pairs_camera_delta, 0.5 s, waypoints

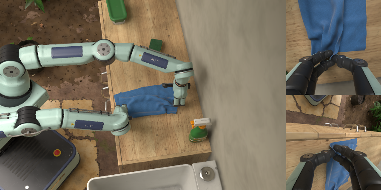R -95 102 1801, 1 -6 100, -16 -98 -6, 0, tips 0 -6 173, 15 9 176, -15 8 176. L 174 23 1848, -2 47 88, -4 -88 47, 0, tips 0 6 172, 15 -10 175, -15 -5 174. Camera 2509, 1 -44 -90

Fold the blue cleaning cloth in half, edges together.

R: position x=+0 y=+0 z=+0 thumb thumb_x=+0 thumb_y=+20 thumb_z=-11 index index_x=+0 index_y=-19 index_z=-9 middle middle_x=+0 middle_y=-17 middle_z=-8 | L: position x=+0 y=+2 z=+0 rotation rx=+0.0 ry=+0.0 rz=+0.0 thumb thumb_x=+0 thumb_y=-19 thumb_z=-9 index index_x=+0 index_y=+17 index_z=-7 middle middle_x=+0 middle_y=+11 middle_z=-6
